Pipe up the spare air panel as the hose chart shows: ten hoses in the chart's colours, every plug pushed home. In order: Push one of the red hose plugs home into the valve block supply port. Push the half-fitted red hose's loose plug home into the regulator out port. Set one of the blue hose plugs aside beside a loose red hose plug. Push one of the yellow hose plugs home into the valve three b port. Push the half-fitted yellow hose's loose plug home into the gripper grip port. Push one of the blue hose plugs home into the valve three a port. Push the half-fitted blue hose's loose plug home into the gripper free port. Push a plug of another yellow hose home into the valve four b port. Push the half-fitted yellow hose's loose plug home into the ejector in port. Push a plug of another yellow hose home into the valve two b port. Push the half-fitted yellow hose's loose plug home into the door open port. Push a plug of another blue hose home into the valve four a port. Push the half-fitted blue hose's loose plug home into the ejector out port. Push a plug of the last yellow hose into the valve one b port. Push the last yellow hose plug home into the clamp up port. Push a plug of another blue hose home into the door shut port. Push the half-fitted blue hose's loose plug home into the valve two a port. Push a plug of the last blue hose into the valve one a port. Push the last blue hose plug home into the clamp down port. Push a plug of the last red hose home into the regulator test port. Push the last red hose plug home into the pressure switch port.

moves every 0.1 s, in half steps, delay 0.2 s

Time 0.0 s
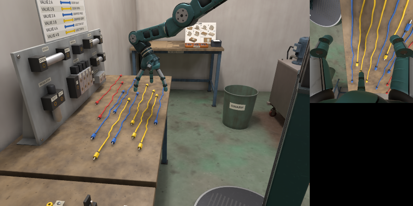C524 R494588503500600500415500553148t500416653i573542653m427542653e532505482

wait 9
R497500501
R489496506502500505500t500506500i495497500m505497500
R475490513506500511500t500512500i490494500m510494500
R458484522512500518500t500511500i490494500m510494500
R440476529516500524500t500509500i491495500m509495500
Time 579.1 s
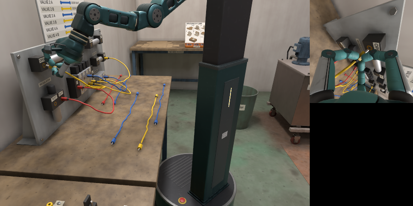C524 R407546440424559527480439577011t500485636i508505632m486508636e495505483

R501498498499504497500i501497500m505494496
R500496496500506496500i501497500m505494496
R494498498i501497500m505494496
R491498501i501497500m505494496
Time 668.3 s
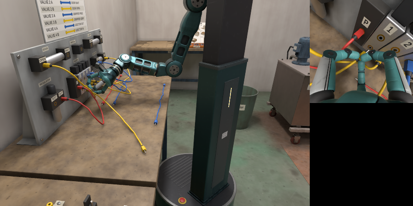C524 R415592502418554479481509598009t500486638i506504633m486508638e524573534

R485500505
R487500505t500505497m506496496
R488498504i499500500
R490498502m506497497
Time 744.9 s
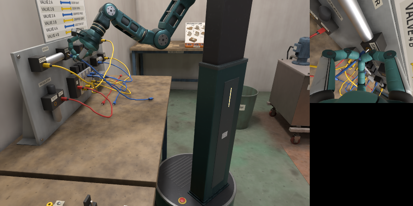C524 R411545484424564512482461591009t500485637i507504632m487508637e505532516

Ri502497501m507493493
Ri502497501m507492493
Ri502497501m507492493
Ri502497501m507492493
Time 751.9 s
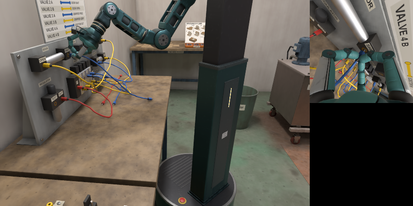C524 R410543485421560513485460590007t500484638i503502630m487508636e505533516

R494498500499500502500t500508494m509490491
Rm509490491
R495498502i501500501m509490492
Rm509490492
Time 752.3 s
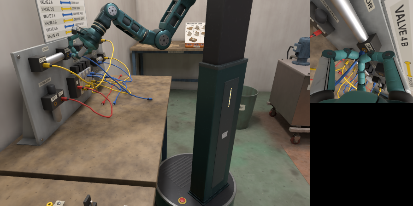C524 R410543484421559513485460590007t500484637i504502630m486508636e506533516

Rm509490492
Rm509490492
Rm509490492
Rm509490492
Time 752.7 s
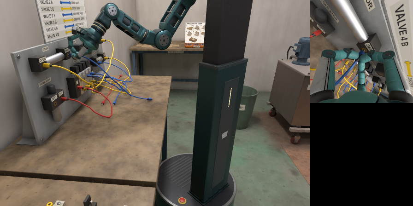C524 R410543485421559513485460590008t500484637i504502631m487508636e506533516

R493498501m509490492
R491498501m509490492
R490496502t500509494m509490492
R488496504m509490492
R488496504i500499501m509490493
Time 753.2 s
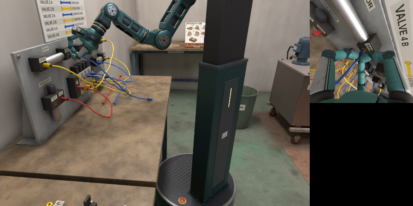C524 R410543485421559513485460590008t500484637i504502631m487508636e506533516

R488496504i499500500m508490493
R488496502m508490493
Rm508490493
Rm508490493
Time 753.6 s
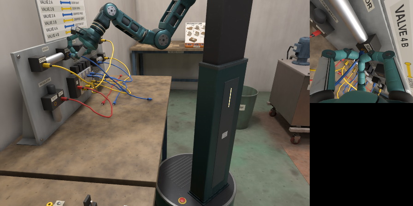C524 R409543485421560513485460590008t500484637i504503631m486508636e505533516

Rm508490493
Rm508490493
Rm508490493
Rm508490493
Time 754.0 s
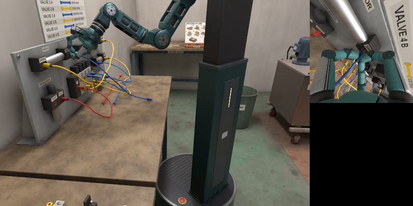C524 R409543485421560513485460590008t500484637i504502631m486508636e505532516

Rm508490493
Rm508490493
Rm508490493
Rm508490493
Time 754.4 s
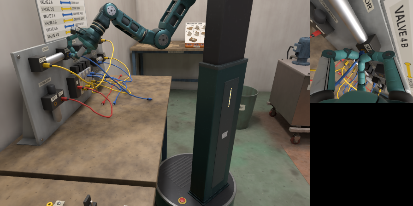C524 R409543485421559513485460590008t500484637i504502631m486508636e505533516

R490498504m508490493
Rm508490493
R488496504i500499500m508490493
R488496504i500499500m508490493
R487498505t500509493i500499500m508490493
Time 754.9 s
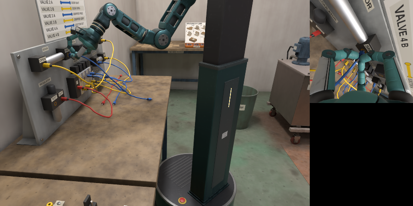C524 R409543485421559513485460590008t500484637i504502631m486508636e505533516

Ri500499500m508490493
R488498504501500503500i500499500m508490493
Rt500509494i500499500m508490493
Ri500499500m508490493
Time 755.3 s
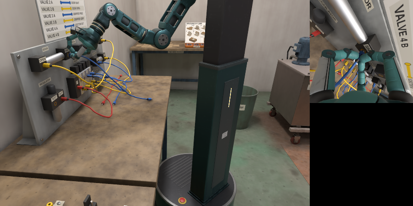C524 R408543485421559513485460590008t500484637i504502631m486508636e505532516

Ri500499500m508490493
Ri500499500m508490493
Ri500499500m508490493
Ri500499500m508490493
Ri500499500m508490493
Ri500499500m508490493
Ri500499500m508490493
Ri500499500m508490493
Ri500499500m508490493
R488498504i500499500m508490493
Ri501499501m508490494
R485498505i501499501m508490494
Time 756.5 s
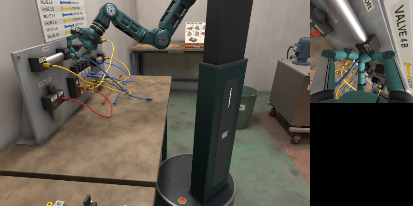C524 R408543485420559513485459590008t500484637i504502631m486508636e505532516

Ri501499501m508490494
Ri500499500m508490493
Ri500499500m508489493
Ri500499500m508489493
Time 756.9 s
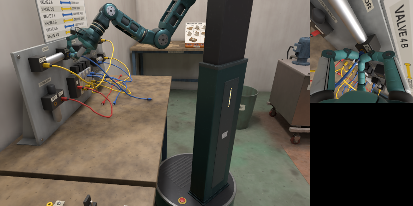C524 R408543485420559513485459590008t500484637i504503631m486508636e505532516

Ri500499500m508490493
Ri500499500m508490493
Ri500498500m508490493
Ri500498500m508490493
Ri500498500m508490493
Ri500498500m508490493
Ri500498500m508490493
Ri500498500m508490493
R490498502t500505497i500499500m504495497
R495498502t500500501m501500500
Rt500499500i501501500m499500500
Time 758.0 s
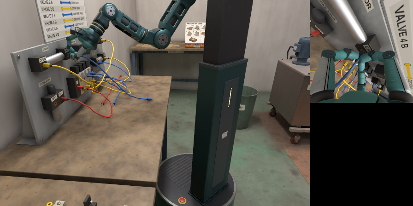C524 R408543485420559513485459590008t500484636i504503631m486508636e505532516

R496500500t500498500i502501500m498501500
Rt500498499i503502500m498501500
R502500501t500497499m497502500
R504500500t500497500m498501500
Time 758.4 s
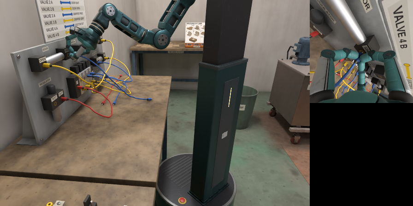C524 R407543485420558513485459590011t500483637i505503631m485508636e505532516

Rt500499500i503502501m499500500
Rt500501500i506503503m501499500
Ri507504504
hold
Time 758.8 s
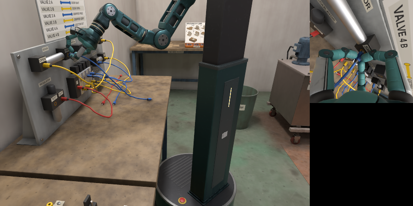C524 R408543485420559513485459590016t500480636i508505632m483510636e505533516

Ri504502502
Ri502501502
R502500501
R507502499500498504500
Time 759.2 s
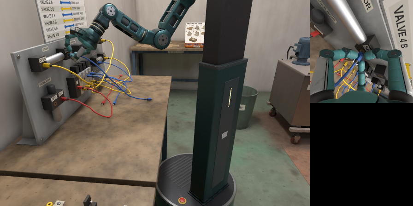C524 R408543485420559513485459590019t500481636i515508635m484509636e505533516

R512502498501496509500
R516504498503496514500
R516506498504496517500
R514506497503496514500
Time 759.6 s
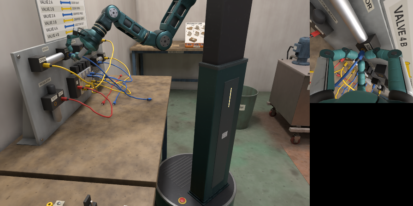C524 R409543485417555512486458590020t500481636i515509637m484509636e508534517

R509504499501498509500
R504504500
hold
hold
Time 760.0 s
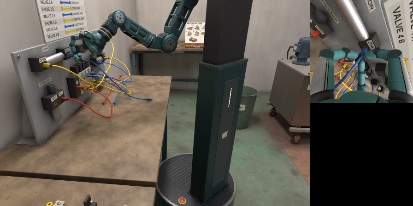C524 R412544484413547511488456589020t500481636i515509637m484509636e514538518

hold
Rt500502500i498499500m502499500
Rt500505500i496498500m504498500
Rm504498500
Rt500501499i498499498m502499498
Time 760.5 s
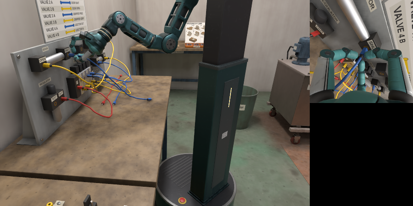C524 R412544484413547511488456589018t500482636i515508637m485509636e514538518

Rt500506496i491495493m509495493
Rt500501500i498499499m502499499
Rt500505498i493496496m507496496
Rt500504498
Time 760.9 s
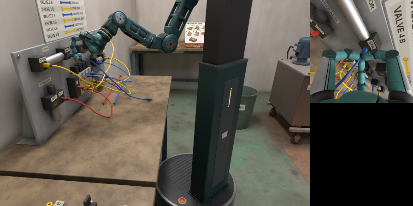C524 R412544484413547511488456589006t500488634i509505633m490506634e514538518

Rt500502499i498499500m504498498
R497500501t500501500m503498499
Rt500499501i502501503m500500501
R493498501i503502503
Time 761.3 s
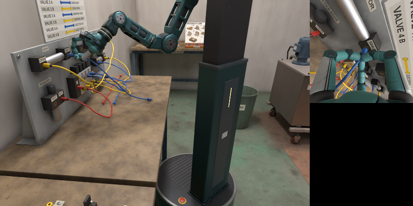C524 R412544484413547511488456589004t500488635i507504633m491505635e514538518

R488498502m500500501
R483498504
R479498504
R476498505
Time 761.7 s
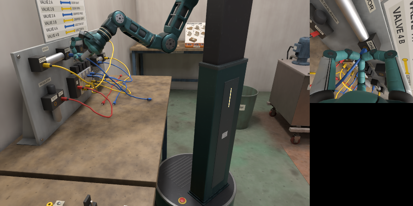C524 R411544484413547511487456589007t500487636i508505634m490506636e513538518

R470498505t500501500i501500502m502499499
R468500504t500503499i499499501m504497498
R467500506t500504499i497498500m506497498
R472502506t500505498i497498499m507496497
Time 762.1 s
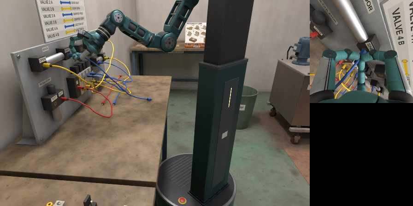C524 R410543484413548511487456589007t500487635i507504633m489506635e512537518

R475500507
R474498506t500506498i497498499m508495496
hold
R474496506
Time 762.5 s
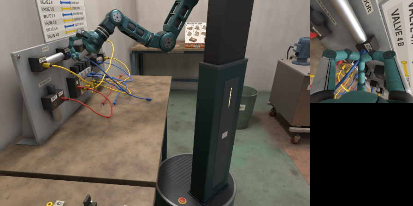C524 R409543485413548511487456589005t500487635i506503633m489506635e511536518

R474494504
Rt500505498i498499499
R476492505
R485494505t500505499m507496497
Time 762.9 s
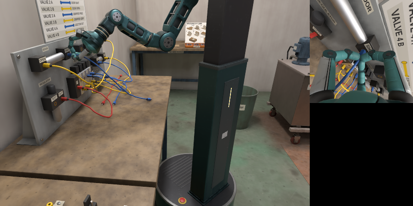C524 R409543485413548511487456589005t500487635i506503633m489507635e510536518

R492494503i499499500
R495496502t500504499
Ri501501501m505497497
Rt500503499i502501502m504498498
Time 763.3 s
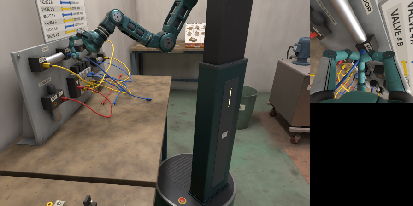C524 R409543485413548511487456589004t500487636i505503633m489506636e511536518

Rt500502499i503502502
Rm503498499
R495496502t500499500i504502501m500500499
R497496503t500494501i509505502m495503500
R501498503t500489502i513507502m491505500
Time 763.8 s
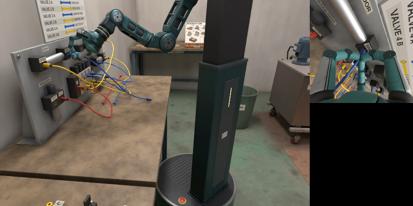C524 R409543485413548511487456589006t500487636i507504634m489506636e511537518

R506502500t500489502m491505501
R512502498t500494500
R514498497i503502500m497502500
R516494498
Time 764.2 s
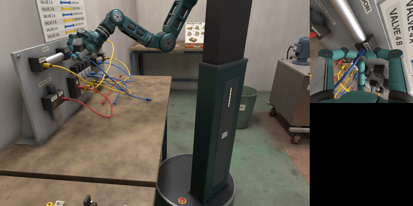C524 R410543485413547511488456589026t500477638i518510636m482510636e512537518

R516490498
R526478496
R535468495502498501500
R532474500512490503500
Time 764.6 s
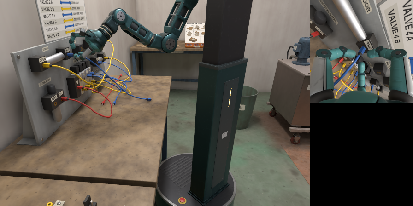C524 R413541484413547511488456589032t500475637i521512636m479512636e514538518

R527490509521484502500
R521504511525480502500
R515510511527478503500
R513514510528476501500
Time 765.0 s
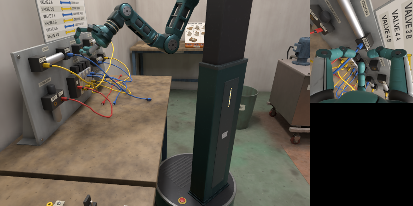C524 R420537484411545509482449584032t500475637i521512636m479512636e516539518

R516518509528474501500
R517520507526474500500
R517518505526472500500
R519520506523472501500
